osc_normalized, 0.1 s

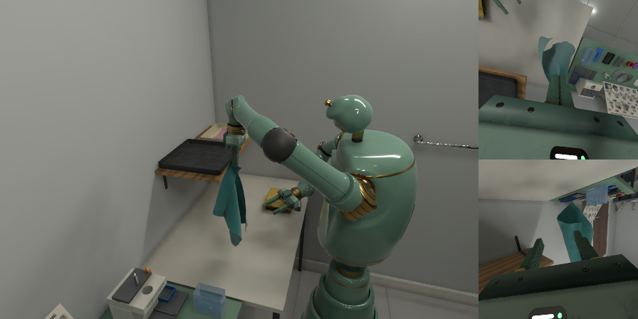R 373 -91 184, 70 67 -23, -70 70 -10, 60. L 472 128 518, 7 5 -100, -4 100 4, 2. Base. Camera 142 1072 1010, 28 -86 -43, -95 -30 -3

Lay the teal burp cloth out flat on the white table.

[-0.001, 0.005, -0.006, 0.037, 0.007, 0.000, -0.09, 0.008, -0.009, -0.007, -0.012, 0.019, 0.077, 0.95, 0.000, 0.000, 0.000]
